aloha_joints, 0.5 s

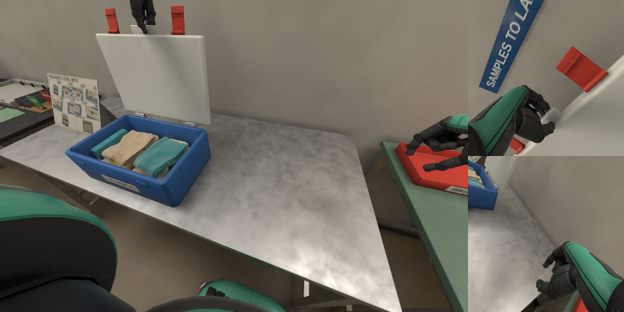R joints 32 63 -5 114 85 -75 -5, 481 -268 1090, 9 17 -98, 80 57 17, 14, tips 15 26 125, 15 68 126, 7 43 74, -10 40 66, -22 39 60. L joints -35 133 41 50 109 -50 -9, 651 533 1296, 26 31 -91, -96 0 -27, 15, tips 15 -30 124, 21 -58 125, 4 -61 125, -13 -59 121, -27 -56 109. Torso joints 286. Base. Head 20 40. Camera 117 29 1344, 66 26 -70, 34 -94 -3
[-0.619, 2.329, 0.713, 0.865, 1.902, -0.866, -0.151, 0.16, 0.015, -0.030, 0.124, 0.021, -0.058, 0.125, 0.004, -0.061, 0.125, -0.013, -0.059, 0.121, -0.027, -0.056, 0.109, 0.556, 1.100, -0.089, 1.993, 1.487, -1.303, -0.081, 0.15, 0.015, 0.026, 0.125, 0.015, 0.068, 0.126, 0.007, 0.043, 0.074, -0.010, 0.040, 0.066, -0.022, 0.039, 0.060, 0.286, 0.000, 0.000, 0.000, 0.351, 0.697]

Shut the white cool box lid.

[-0.327, 2.120, 0.582, 1.250, 1.678, -0.831, 0.050, 0.00, 0.016, -0.040, 0.121, 0.021, -0.052, 0.123, 0.004, -0.059, 0.124, -0.013, -0.058, 0.121, -0.027, -0.057, 0.109, 0.556, 1.100, -0.089, 1.994, 1.486, -1.303, -0.081, 0.15, 0.015, 0.026, 0.125, 0.015, 0.067, 0.126, 0.007, 0.043, 0.074, -0.010, 0.040, 0.065, -0.021, 0.039, 0.060, 0.286, 0.000, 0.000, 0.000, 0.351, 0.697]
